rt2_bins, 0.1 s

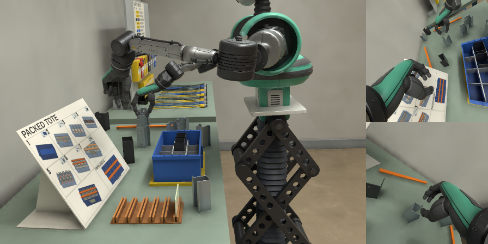R 487 -94 150, 19 -2 -98, 98 -10 20, 24, tips 15 27 124, 24 67 125, 6 66 125, -10 40 66, -21 39 60. L 484 265 263, 0 0 -100, -51 86 -1, 24, tips 15 -27 124, 24 -67 125, 6 -66 125, -10 -40 66, -22 -39 59. Base. Camera 215 1448 507, 7 -97 -25, -100 -6 -4

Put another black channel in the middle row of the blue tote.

0 140 113 128 128 128 124 190 128 128 128 128 128 128 128 128 128 128 128 128 128 128 128 128 128 128 128 128 128 191 128 128 128 128 128 128 128 128 128 128 128 128 128 128 128 128 128 128
